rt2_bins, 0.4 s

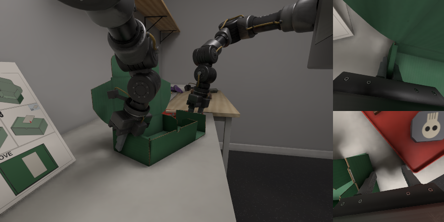R 500 -206 828, 18 7 -98, -18 -98 -10, 70. L 591 153 828, 46 -5 -89, -17 -99 -4, 10. Base. Camera 226 538 1052, 47 -85 -22, -87 -49 1

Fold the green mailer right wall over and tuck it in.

0 130 140 138 141 117 127 92 128 128 128 128 128 128 242 128 128 128
